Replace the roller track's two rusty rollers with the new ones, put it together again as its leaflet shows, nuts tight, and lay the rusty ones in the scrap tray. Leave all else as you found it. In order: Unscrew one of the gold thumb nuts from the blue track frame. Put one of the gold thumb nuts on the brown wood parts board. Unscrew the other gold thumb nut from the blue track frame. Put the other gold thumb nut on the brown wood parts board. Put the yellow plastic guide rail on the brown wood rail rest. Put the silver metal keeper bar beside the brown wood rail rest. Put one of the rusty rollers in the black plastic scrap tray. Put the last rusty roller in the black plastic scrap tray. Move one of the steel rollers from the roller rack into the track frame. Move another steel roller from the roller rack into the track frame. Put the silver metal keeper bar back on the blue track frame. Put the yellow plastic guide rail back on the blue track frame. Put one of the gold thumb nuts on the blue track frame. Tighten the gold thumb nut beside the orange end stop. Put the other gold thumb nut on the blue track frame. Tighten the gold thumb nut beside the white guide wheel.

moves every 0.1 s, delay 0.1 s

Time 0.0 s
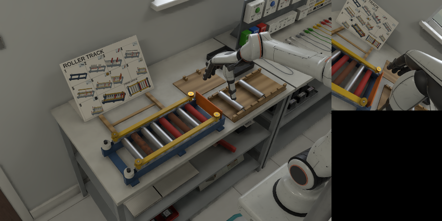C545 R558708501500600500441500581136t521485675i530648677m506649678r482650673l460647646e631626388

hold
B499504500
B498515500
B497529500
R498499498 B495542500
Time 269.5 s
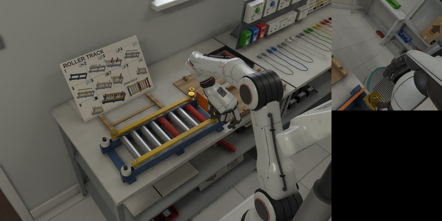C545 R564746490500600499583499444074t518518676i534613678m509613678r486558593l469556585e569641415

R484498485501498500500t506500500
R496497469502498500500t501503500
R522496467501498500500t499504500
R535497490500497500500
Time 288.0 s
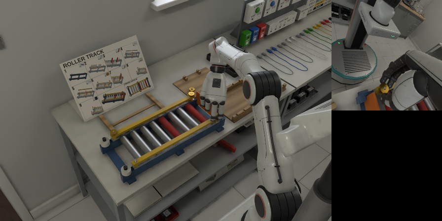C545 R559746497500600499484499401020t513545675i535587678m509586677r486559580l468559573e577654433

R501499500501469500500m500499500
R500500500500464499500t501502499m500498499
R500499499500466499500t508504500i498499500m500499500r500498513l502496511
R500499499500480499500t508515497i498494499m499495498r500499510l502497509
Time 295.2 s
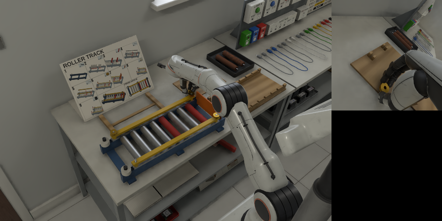C545 R533767562503600503562496578021t522546676i534588677m509589677r486557590l470556581e555673440

Rr500501496l500501497
Rr500501496l500501497
Rt501510498i499495499m499495498
R500499500500500501500t500504499i500498499m500498499r500500501l501499500
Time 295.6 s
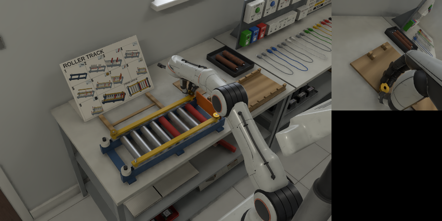C545 R533767561503600503562495578021t522546676i534587677m509588678r486558584l470557576e555673440

R500500500499500501500t500499500i500501500m500501500r500500503l500499502
R501500500499500501500
Rt500501500r499500509l500499508
R501500499t501507499i499498500m500496499r499500506l501499506
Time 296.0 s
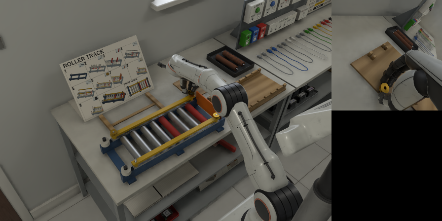C545 R533767562502600502562497578024t521544676i534588678m509589678r486557586l469557577e556673440

Rt501513497i499495499m500494498r500501500l501500501
Rt501515496i499493498m499493497r500500496l501501496
Rm499493497r500500496
Rr500501496l501501497
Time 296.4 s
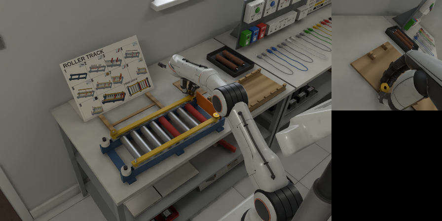C545 R533767562502600503562497578021t522546676i533588678m509589678r486558589l470556580e556673440

Rr500501496l501501497
Rm500493498r500501496l500501497
Rr500501496l500501497
hold
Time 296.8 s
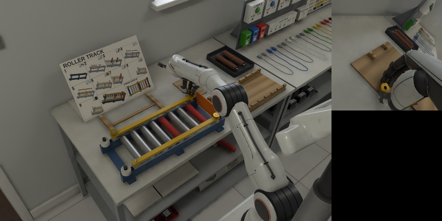C545 R533767562502600503562497578020t521546676i533588678m508588677r486558584l470558576e556673440

Rr500501497l500501497
hold
R500498499r499502498
R500497499
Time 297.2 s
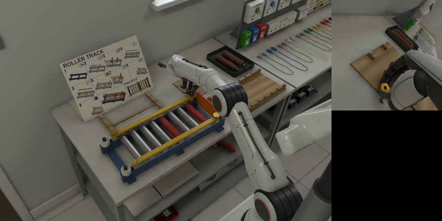C545 R533767562502600503562497578020t521546676i534588678m509588678r486559581l469559573e556673440

R500496499
R500495499
R500493499
R501490499
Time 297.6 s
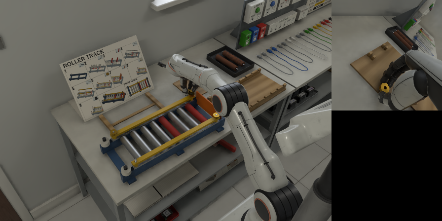C545 R533766561502600502562497578021t521546676i534588678m509588678r486561580l469559572e556673440

R501488500
R501489500
hold
R501497499
